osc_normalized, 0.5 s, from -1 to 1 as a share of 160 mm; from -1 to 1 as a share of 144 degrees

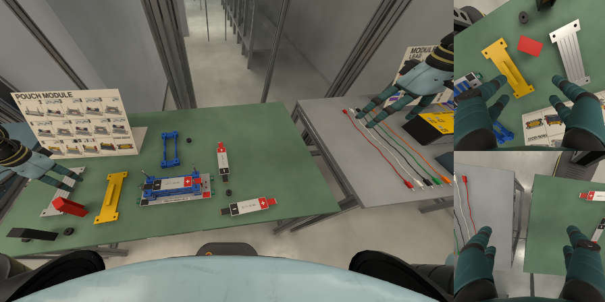R 449 -439 340, 0 0 -100, -25 97 0, 112, tips 19 -66 131, 19 66 131, -19 66 131, -19 -66 131. L 338 542 157, 0 0 -100, 32 95 0, 68, tips 19 42 131, 19 -42 131, -19 -42 131, -19 42 131. Base. Head 0 54. Camera 125 0 622, 58 0 -81, 0 -100 0

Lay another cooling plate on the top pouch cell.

[0.000, 0.000, 0.000, 0.000, 0.000, 0.000, -1.00, 0.000, 0.000, 0.000, 0.000, 0.000, 0.000, 0.000, 0.000, 0.000, 0.000, 0.000, 0.000, -0.038, 0.436, -0.078, -0.002, 0.001, 0.093, -0.23, 0.000, 0.000, 0.000, 0.000, 0.000, 0.000, 0.000, 0.000, 0.000, 0.000, 0.000, 0.000, 0.000, 0.000, 0.000, 0.000, 0.000]
